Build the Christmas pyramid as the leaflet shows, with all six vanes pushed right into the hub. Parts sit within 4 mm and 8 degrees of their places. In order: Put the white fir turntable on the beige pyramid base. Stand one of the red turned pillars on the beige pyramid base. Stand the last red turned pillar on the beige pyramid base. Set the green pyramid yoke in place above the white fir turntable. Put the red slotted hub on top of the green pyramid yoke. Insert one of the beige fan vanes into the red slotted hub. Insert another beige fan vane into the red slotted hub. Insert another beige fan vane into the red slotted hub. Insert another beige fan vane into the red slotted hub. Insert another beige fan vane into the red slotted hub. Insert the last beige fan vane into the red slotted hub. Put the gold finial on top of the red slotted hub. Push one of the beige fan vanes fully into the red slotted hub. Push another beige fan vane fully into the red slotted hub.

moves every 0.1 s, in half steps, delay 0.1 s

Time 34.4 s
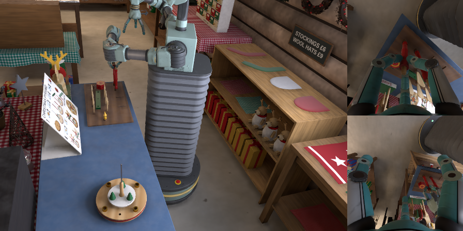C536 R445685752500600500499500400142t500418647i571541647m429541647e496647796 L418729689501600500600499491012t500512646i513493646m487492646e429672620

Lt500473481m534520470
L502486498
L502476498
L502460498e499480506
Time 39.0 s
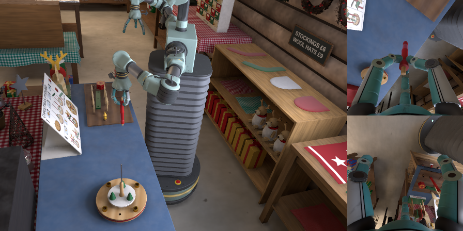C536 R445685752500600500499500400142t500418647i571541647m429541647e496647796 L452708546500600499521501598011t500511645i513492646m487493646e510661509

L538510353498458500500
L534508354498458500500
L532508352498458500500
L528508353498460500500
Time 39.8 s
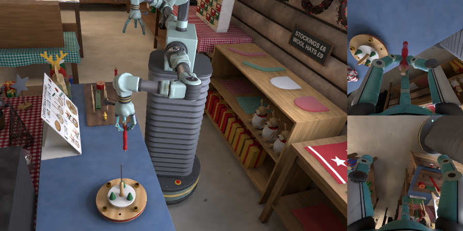C536 R445685752500600500499500400142t500418647i571541647m429541647e495647796 L461712501501600499476501597011t500511645i513492646m487492646e531655510

L517516371496464503500e475514495
L515520377498466502500
L513528387498468500500
L515534401498472500500
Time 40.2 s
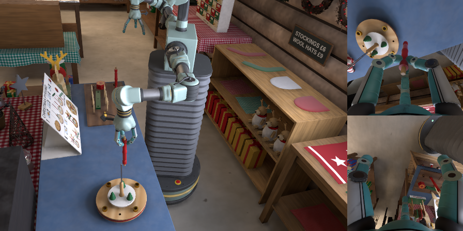C536 R445685752500600500499500400142t500418647i571541647m429541647e495647796 L464715479501600499457501590011t500511645i513492646m487492646e528656509

L510536428498480500500
L508532455498486500500t500475483
L505520479
hold
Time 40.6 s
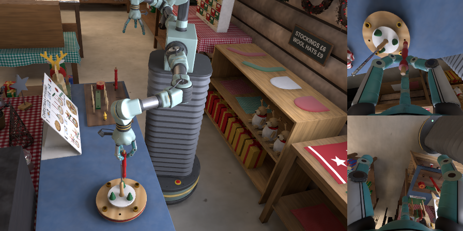C536 R445685752500600500499500400142t500418647i571541647m429541647e495647796 L465720466501600499446501584011t500511645i513492646m487493646e521659509

L502502500498500500500
hold
hold
hold
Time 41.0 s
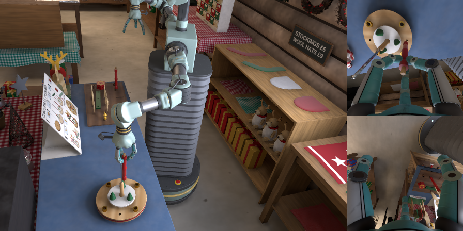C536 R445685752500600500499500400142t500418647i571541647m429541647e496647796 L465722465501600498445502583011t500511645i513492646m487493646e521659509

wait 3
L501496506
L501496508
hold
Lt500475484i463519466m537517469
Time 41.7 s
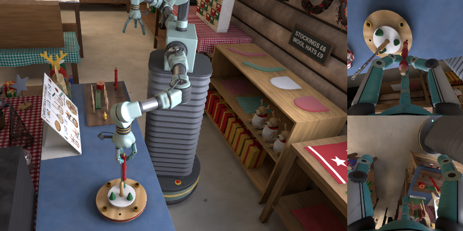C536 R445685752500600500499500400142t500418647i571541647m429541647e495647796 L465722465501600498445502583011t500511645i513492646m487493646e521659509

hold
L502496502
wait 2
L499502504
L497506506
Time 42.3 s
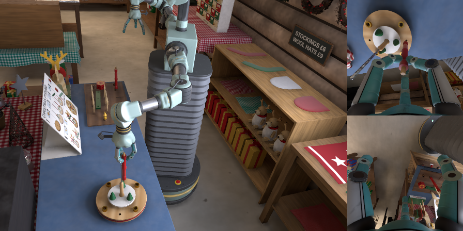C536 R445685752500600500499500400142t500418647i571541647m429541647e495647796 L465722465501600498445502583011t500511645i513492646m487492646e521659509

L497510506
L499510504
hold
hold
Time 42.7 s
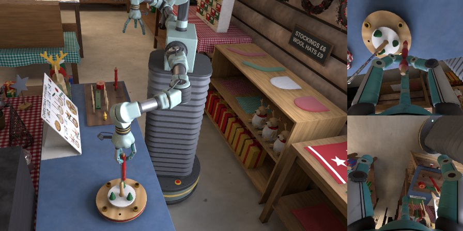C536 R445685752500600500499500400142t500418647i571541647m429541647e495647796 L464724466501600498445502583011t500511645i513492646m487492646e520659509

hold
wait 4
L503502504
L503508504
L503518504
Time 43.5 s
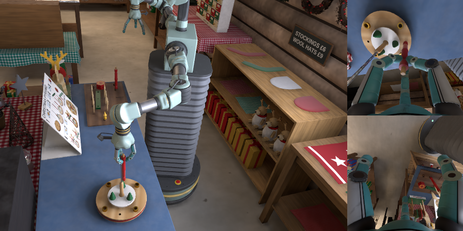C536 R445685752500600500499500400142t500418647i571541647m429541647e495647796 L464725466501600498445502583011t500511645i513492646m487492646e520659509

L502522502t500476485m537517468
L502524502
L502518502
L502510502
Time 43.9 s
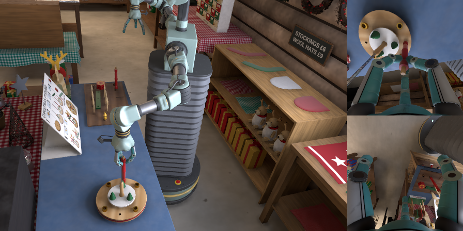C536 R445685752500600500499500400142t500418647i571541647m429541647e495647796 L464728466501600498445502583011t500511646i513492646m487492646e520660509

hold
hold
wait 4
Lt500487493i478511486m521509487
Lt500501500i499500500m501500500
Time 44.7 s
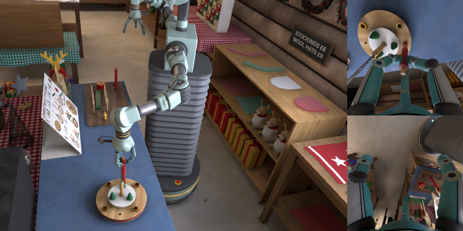C536 R445685752500600500499500400142t500418647i571541647m429541647e495647796 L464729466501600498445502583012t500511646i513492646m487492646e520660509

Lt500502500i501499500m499499500
Lt500503500i502499500m498499500
Lt500503500i502499500m498499500
Lt500509500i506497500m494496500
L502498502t500510500i507496499m492496500
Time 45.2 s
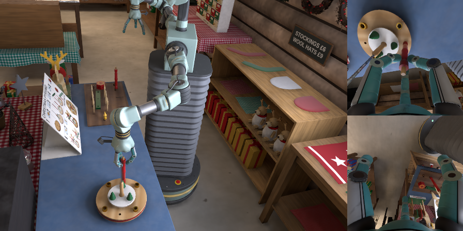C536 R445685752500600500499500400142t500418647i571541647m429541647e495647796 L464730466501600498445502583018t500515646i516490647m484491646e520660509

Li505497499m495497500
Lt500504501i503499500
hold
L502490502
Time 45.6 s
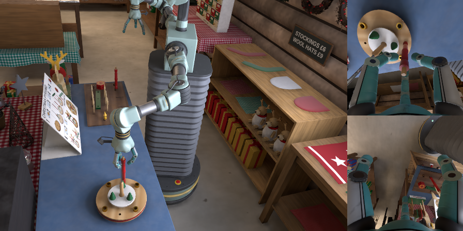C536 R445685752500600500500500400142t500418647i571541647m429541647e495647796 L464730466501600498445502583034t500525646i522487646m478487646e520660509

L502476502
L502458502
L503440504
L503434504
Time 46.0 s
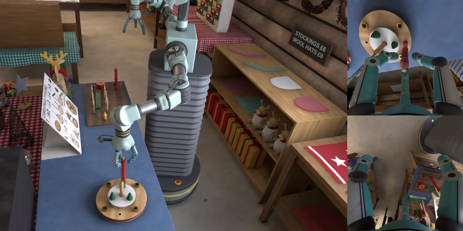C536 R445685752500600500499500400142t500418647i571541647m429541647e495647796 L464726466501600498445502583035t500525647i522487647m478487646e520660509

L503438504
L501454504
L500472502
hold
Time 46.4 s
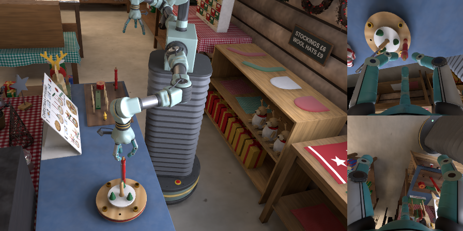C536 R445685752500600500499500400142t500418647i571541647m429541647e495647796 L464718466501600498445502583035t500525647i522487647m478487646e521658509

hold
hold
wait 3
L500484516500504500500t500501500i501499500m499499500
L497470535500508500500
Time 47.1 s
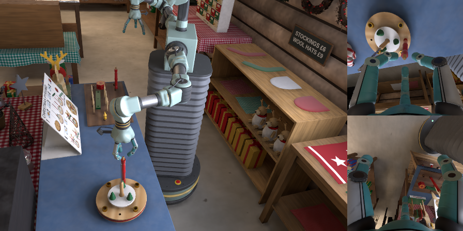C536 R445685752500600500499500400142t500418647i571541647m429541647e495647796 L464717466501600498445502583035t500525647i522487647m478487646e521658509

L488462572500518500500e524494501
L482462605500528500500e531494502
L476470633500536500500e529496502
L473478645502540500500e523494503
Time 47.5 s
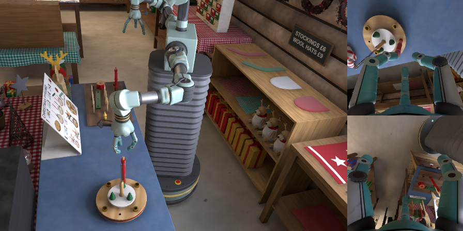C536 R445685752500600500499500400142t500418647i571541647m429541647e495647796 L462713474501600498451503587037t500526647i523487647m477486646e524657509

L474486649502540500500e510500501
L472492649502540500500
L472494649502540500500
L472496649502542500500
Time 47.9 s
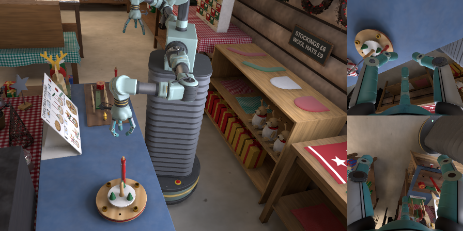C536 R445685752500600500499500400142t500418647i571541647m429541647e495647796 L458710497501600497471503596037t500526647i523487647m477486646e527657509

L472496651502542500500
L472496651502542500500
L472494651502540500500
L472494649502540500500
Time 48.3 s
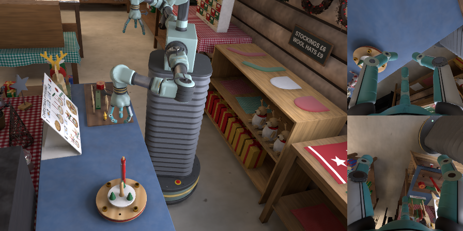C536 R445685752500600500499500400142t500418647i571541647m429541647e495647796 L453710520500600497493503600037t500526647i523487647m477486646e522658509

L472494649502540500500
L474496647502542500500
L472496647502542500500
L472496647502542500500e364524525
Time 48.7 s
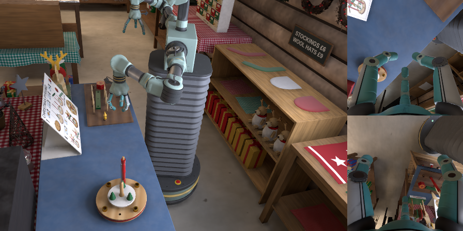C536 R445685752500600500499500400142t500418647i571541647m429541647e495647796 L449709543500600498515502599037t500526647i523487647m477486646e509661509

L472496649502540500500
L474494649502540500500
L474494649502540500500
L472494649502542500500
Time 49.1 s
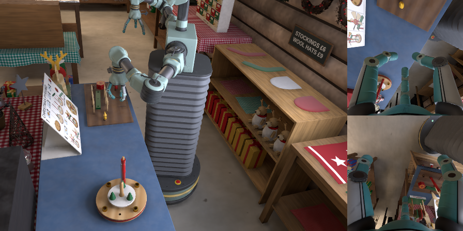C536 R445685752500600500499500400142t500418647i571541647m429541647e496647796 L444709567500600498537502593037t500526647i523487647m477486646e487665514

L472496649502542500500
L472496647502542500500
L474496647502540500500
L474496647502540500500e370504625
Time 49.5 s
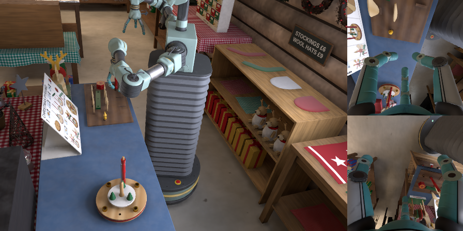C536 R445685752500600500499500400142t500418647i571541647m429541647e496647796 L440709590500600499557501582037t500526647i523487647m477486646e463667527

L474496649502540500500e379504634
L474496649502542500500e391504636
L472496647502542500500
L471494645502542500500
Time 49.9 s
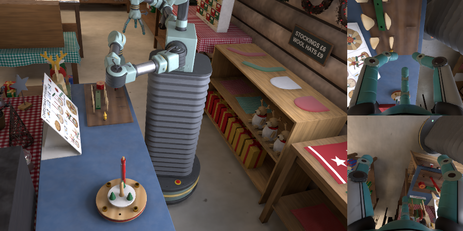C536 R445685752500600500499500400142t500418647i571541647m429541647e496647796 L435708613500600499573500568037t500526647i523487647m477486646e444667547

L471494645502542502500
L473496645500540502500e441488641
L475498641500540502500
L475500639502538502500
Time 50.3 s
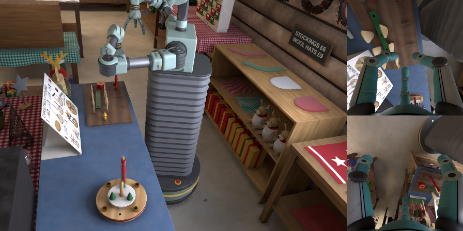C536 R445685752500600500499500400142t500418647i571541647m429541647e496647796 L431708636500600499587500550037t500526647i523487647m477486646e432665568

L475504631502536500500
L477508624502534500500
L479518614502532502500e489502611
L482524601502530502500e494512602
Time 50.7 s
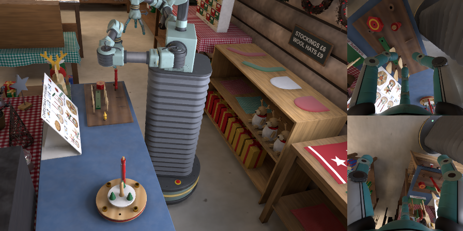C536 R445685752500600500499500400142t500418647i571541647m429541647e496647796 L427709658501600499595500532037t500526647i523487647m477486646e427663589

L488530574502522502500
L494532547502514502500
L499524522
hold
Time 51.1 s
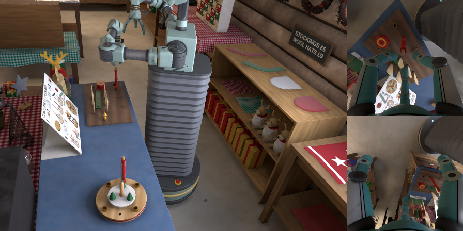C536 R445686752500600500499500400142t500418647i571541647m429541647e496647796 L424713672500600500598500519037t500526647i523486647m477486646e426665602

hold
L502498498500500500500
hold
hold
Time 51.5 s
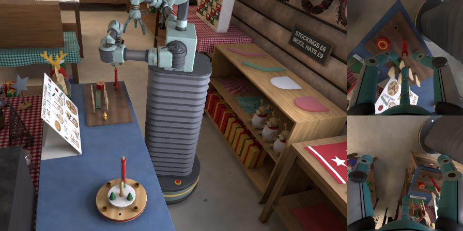C536 R445685752500600500500500400142t500418647i571541647m429541647e496647796 L424715673500600500598500517037t500526647i523486647m477486646e426666603

hold
hold
L503498495
L503498494
L503498492
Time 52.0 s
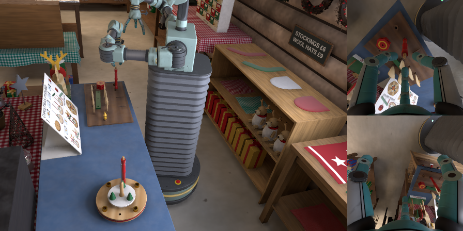C536 R445685752500600500499500400142t500418647i571541647m429541647e496647796 L424715673500600500598500517037t500526647i523486647m477486646e426666603

hold
hold
hold
L504500497
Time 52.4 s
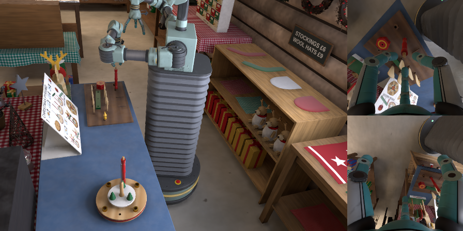C536 R445685752500600500499500400142t500418647i571541647m429541647e496647796 L424715672500600500598500517037t500526647i523486647m477486646e426666603

L502512498
L500526498
L500544498500502500500
L498554498
L500556498
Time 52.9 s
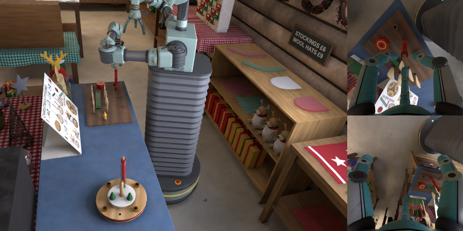C536 R445685752500600500499500400142t500418647i571541647m429541647e496647796 L424718672500600500598500517037t500526647i523486647m477486646e427668603

L502550498
L502538498
L504528497
L502516498
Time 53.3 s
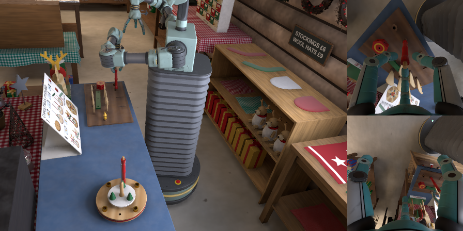C536 R445685752500600500499500400142t500418647i571541647m429541647e496647796 L423727673500600500599500517037t500526647i523486647m477486646e427673602

hold
hold
hold
hold
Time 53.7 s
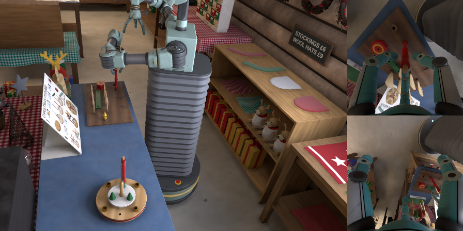C536 R445685752500600500499500400142t500418647i571541647m429541647e496647796 L423729673500600500599500517037t500526647i523486647m477486646e427675602

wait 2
Lt500494500i496503500m504503500
hold
Lt500494500i496503500
Lt500494500i495502500m504502500
Lt500494500i495502500m504502500
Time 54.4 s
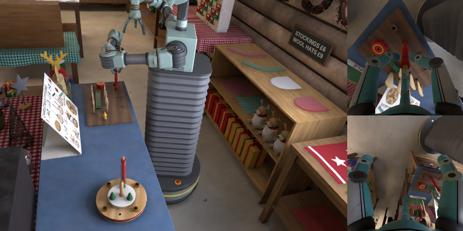C536 R445685752500600500499500400142t500418647i571541647m429541647e496647796 L423729673500600500599500517027t500520647i519489647m481489646e427675602

Lt500494500i495502500m504502500
Lt500494500i495503500m504503500
Lt500494500i495503500m504503500
Lt500494497i493504497m506504497
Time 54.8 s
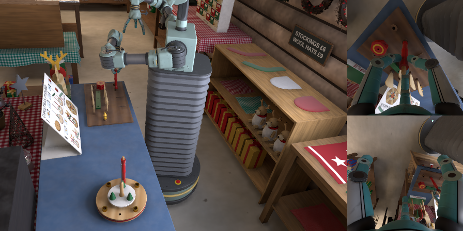C536 R445685752500600500499500400142t500418647i571541647m429541647e496647796 L423729673500600500599500517016t500513647i515491647m485491647e427675602

Lt500483490i479512486m521512486
Lt500474481i468519472m533519473
Lt500471479i465521468m536520469
hold
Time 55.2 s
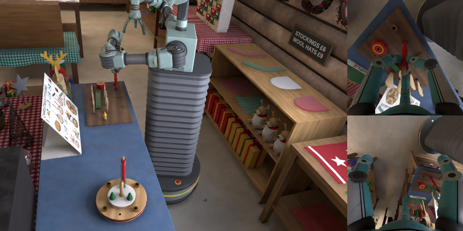C536 R445685752500600500499500400142t500418647i571541647m429541647e496647796 L423729673500600500599500517012t500510646i512492646m486492646e427675602

Lt500473481
L504496497
L504488497
L504476497
L502462498e498484500
L502452498
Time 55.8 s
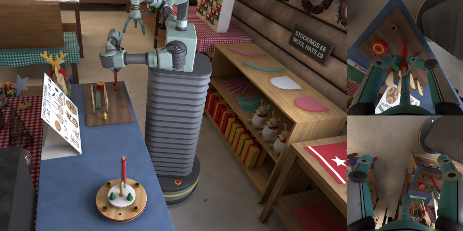C536 R445685752500600500499500400142t500418647i571541647m429541647e496647796 L423728672500600500599500517011t500510646i512492646m486492646e427674602

L502434498
L504420497
L504422497
L504438497
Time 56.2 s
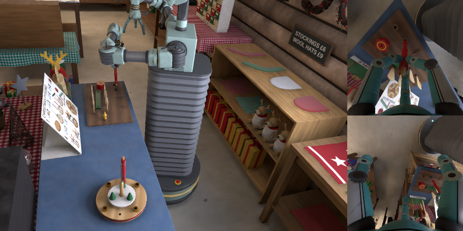C536 R445685752500600500499500400142t500418647i571541647m429541647e496647796 L423718672500600500599500516011t500510646i512492646m486492646e427669602

L502462498
L502480498
hold
hold
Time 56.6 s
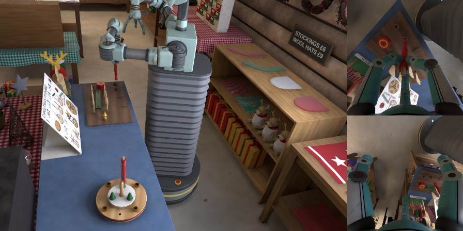C536 R445685752500600500499500400142t500418647i571541647m429541647e496647796 L423712672500600500599500517011t500510646i512492646m486492646e426663603

Lt500474481m536518469
hold
hold
B499503502
B497514507
